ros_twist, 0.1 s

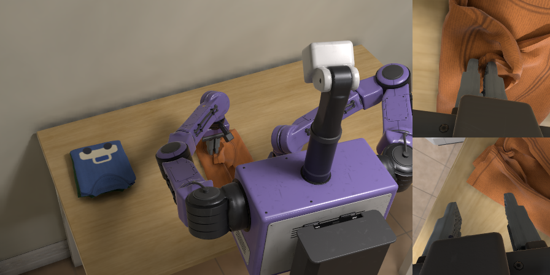R 299 -60 127, 0 0 -100, 66 75 0, 54. L 601 45 30, 0 0 -100, 6 -100 0, 9. Base. Camera -710 537 1466, 67 -24 -70, -31 -95 3

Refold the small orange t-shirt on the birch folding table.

right_twist: {linear: {x: 0.000, y: 0.000, z: 0.000}, angular: {x: 0.00, y: 0.00, z: 0.00}}
right_gripper: {position: 0.054}
left_twist: {linear: {x: 0.004, y: -0.015, z: 0.000}, angular: {x: 0.00, y: 0.00, z: 0.00}}
left_gripper: {position: 0.007}
cmd_vel: {linear: {x: 0.000, y: 0.000}, angular: {z: 0.00}}
